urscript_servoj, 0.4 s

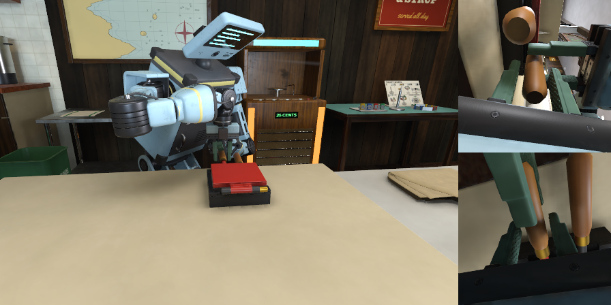R joints 115 51 -83 133 90 -95 -50, 375 -194 64, 0 -1 -100, 75 67 -1, 38. L joints 48 8 -76 121 -39 -45 -49, 356 -171 61, 68 -74 1, -14 -12 98, 38. Torso joints 371. Base. Camera 901 -883 373, -55 77 -32, 81 59 0
servoj([2.0090, 0.8878, -1.4463, 2.3213, 1.5788, -1.6589, -0.8689]) # right
rq_move(168) # right
servoj([0.8322, 0.1350, -1.3244, 2.1181, -0.6761, -0.7819, -0.8619]) # left
rq_move(166) # left
set_torso([0.371])
set_base([0.000, 0.000, 0.0000])

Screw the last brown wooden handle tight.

rq_move(180) # left
set_base([0.000, 0.000, -0.0003])
